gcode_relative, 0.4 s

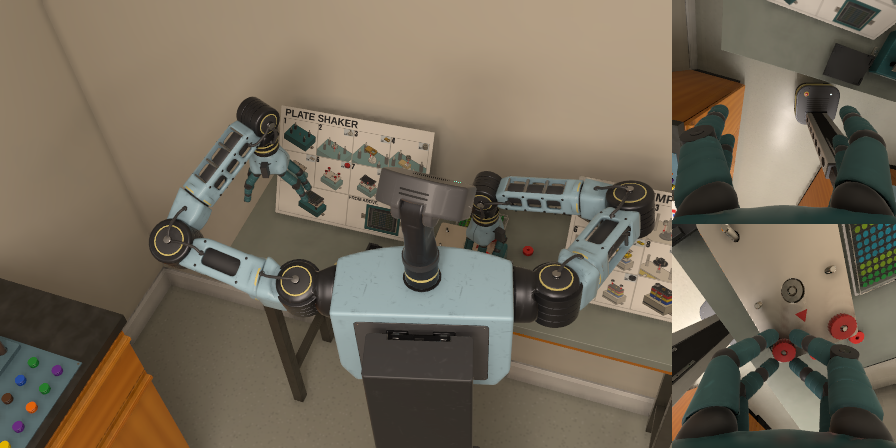R 400 -113 104, 0 0 -100, 77 -64 0, 10, tips 19 -13 131, 19 13 131, -19 14 131, -19 -14 131. L 379 347 345, 0 0 -100, 0 -100 0, 112, tips 19 66 131, 19 -66 131, -19 -66 131, -19 66 131. Base. Camera -830 -96 1638, 64 17 -75, 12 -99 -12

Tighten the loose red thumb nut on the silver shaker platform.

T1 G91 G1 X-0.4 Y0.1 Z-0.5 A-0.1 B0.0 C49.2 S10.8
